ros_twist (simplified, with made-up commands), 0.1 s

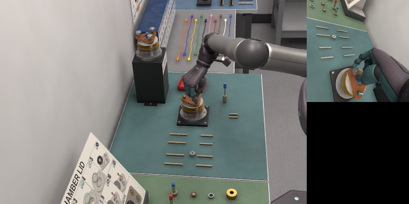R 552 -24 126, 0 0 -100, 62 79 0, 3, tips 4 34 124, 26 59 125, 7 44 69, -10 42 61, -22 41 55. Base. Camera 308 1378 1180, 23 -77 -60, -97 -23 -8

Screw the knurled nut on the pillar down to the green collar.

twist: {linear: {x: 0.000, y: 0.000, z: 0.000}, angular: {x: 0.00, y: 0.00, z: 0.00}}
gripper: {position: 0.009}
thumb: {thumb_x: 0.033, thumb_y: -0.017, thumb_z: -0.003}
index: {index_x: -0.038, index_y: 0.017, index_z: -0.003}
middle: {middle_x: 0.000, middle_y: 0.000, middle_z: 0.000}
ring: {ring_x: 0.000, ring_y: 0.000, ring_z: 0.000}
little: {little_x: 0.000, little_y: 0.000, little_z: 0.000}
cmd_vel: {linear: {x: 0.000, y: 0.000}, angular: {z: 0.00}}
